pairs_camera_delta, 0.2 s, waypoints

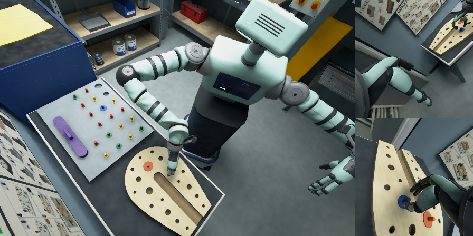R -24 222 725, -13 53 84, -19 81 -55, 28, tips 13 19 104, 18 60 105, 4 60 106. L 447 190 511, -13 53 84, 71 -55 45, 81, tips 13 10 103, 18 -89 104, 3 -90 105. Base. Camera 794, 13 -53 -84

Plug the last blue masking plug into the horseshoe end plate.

R: position x=-7 y=-20 z=-14 rotation rx=+0.0 ry=+0.5 rz=+0.8 thumb thumb_x=+0 thumb_y=+0 thumb_z=+0 index index_x=+0 index_y=+0 index_z=+0 middle middle_x=+0 middle_y=+0 middle_z=+0 | L: position x=+0 y=+0 z=+0 | base forward=+0 left=+0 turn_left=+0.0
